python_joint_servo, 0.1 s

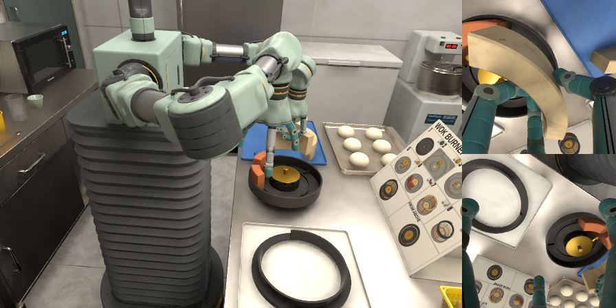R joints 109 54 -90 124 -112 118 121, 389 -243 280, 0 0 -100, 0 100 0, 142, tips 0 -82 147, 71 41 147, -71 41 147. L joints 84 23 -82 100 -135 120 117, 486 76 157, -1 2 -100, 15 99 2, 18, tips 0 26 146, 5 -11 141, -6 -11 141. Torso joints 376. Base. Camera 334 -914 688, -5 85 -53, 100 7 3
right.servo_j([1.911, 0.937, -1.579, 2.161, -1.954, 2.067, 2.114])
right.gripper.move(0.142)
right.move_thumb(0.000, -0.082, 0.147)
right.move_index(0.071, 0.041, 0.147)
right.move_middle(-0.071, 0.041, 0.147)
left.servo_j([1.470, 0.406, -1.439, 1.743, -2.363, 2.093, 2.035])
left.gripper.move(0.018)
left.move_thumb(0.000, 0.026, 0.146)
left.move_index(0.005, -0.011, 0.141)
left.move_middle(-0.006, -0.011, 0.141)
torso.move(0.376)
base.move(0.000, 0.000, 0.000)

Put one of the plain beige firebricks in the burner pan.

left.servo_j([1.477, 0.393, -1.461, 1.736, -2.381, 2.102, 2.047])
left.gripper.move(0.003)
left.move_thumb(0.000, -0.002, 0.133)
left.move_index(-0.010, 0.006, 0.127)
left.move_middle(0.010, 0.005, 0.127)
